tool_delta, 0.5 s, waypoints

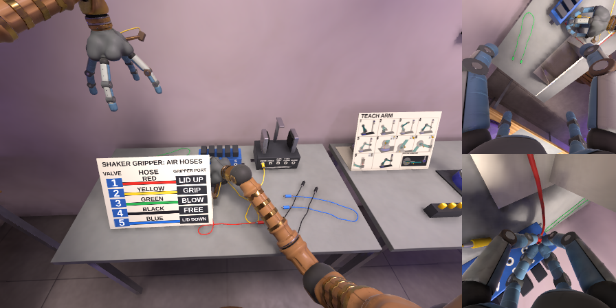R -118 718 638, -55 56 61, -36 -83 43, 7, tips 0 -16 177, 16 5 177, 0 10 174, -12 -1 174. L -361 305 633, 0 100 0, 100 0 4, 195, tips 0 110 179, 110 0 179, 0 -110 179, -110 0 179. Base. Camera 781, 0 70 72, 100 0 0

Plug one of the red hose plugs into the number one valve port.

R503503506499500500493t500506497i492495496m500497498r502501499 L500500500500500500500 B500500500
